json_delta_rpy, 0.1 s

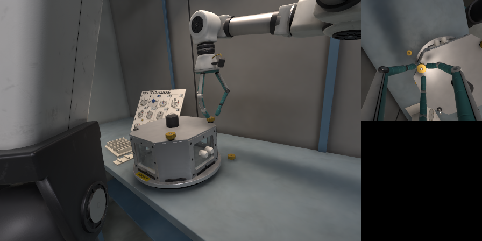R 448 -273 192, 0 0 -100, 13 99 0, 34, tips 0 -25 199, 21 8 198, -17 16 199. Base. Camera -143 -169 328, 97 1 -25, -2 -99 -10

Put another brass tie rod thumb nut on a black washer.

{"arm": {"position": {"x": -6.5, "y": -9.0, "z": 3.0}, "rotation": {"roll": 0.0, "pitch": -0.1, "yaw": 4.6}, "grip": 0.25}}
